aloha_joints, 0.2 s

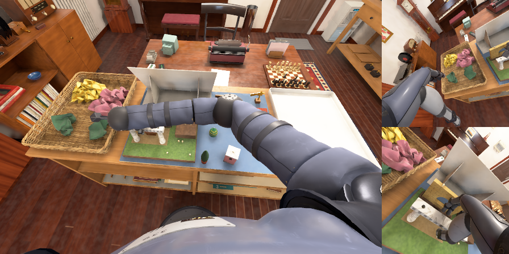R joints 66 -5 -90 78 30 -95 99, 524 114 157, -1 -2 -100, 96 -28 0, 42, tips 15 18 124, 24 75 126, 6 75 125, -10 41 66, -22 39 60. L joints 6 74 39 117 81 -102 17, 398 463 464, 0 0 -100, -100 0 0, 96, tips 15 12 123, 21 -106 124, 4 -106 125, -13 -107 122, -28 -104 102. Torso joints 826. Base. Head -11 56. Camera 120 -14 705, 55 -11 -83, -20 -98 0
[0.113, 1.294, 0.674, 2.037, 1.411, -1.786, 0.291, 1.00, 0.015, 0.012, 0.123, 0.021, -0.106, 0.124, 0.004, -0.106, 0.125, -0.013, -0.107, 0.122, -0.028, -0.104, 0.102, 1.156, -0.094, -1.568, 1.359, 0.528, -1.653, 1.726, 0.44, 0.015, 0.018, 0.124, 0.024, 0.075, 0.126, 0.006, 0.075, 0.125, -0.010, 0.041, 0.066, -0.022, 0.039, 0.060, 0.826, 0.000, 0.000, 0.000, -0.200, 0.979]

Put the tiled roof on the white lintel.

[0.115, 1.297, 0.674, 2.036, 1.414, -1.786, 0.292, 1.00, 0.015, 0.012, 0.123, 0.021, -0.106, 0.124, 0.004, -0.106, 0.125, -0.013, -0.107, 0.122, -0.028, -0.104, 0.102, 1.194, -0.084, -1.560, 1.395, 0.564, -1.683, 1.729, 0.44, 0.015, 0.018, 0.124, 0.024, 0.075, 0.125, 0.006, 0.075, 0.125, -0.010, 0.041, 0.066, -0.022, 0.039, 0.060, 0.825, 0.000, 0.000, 0.000, -0.201, 0.979]
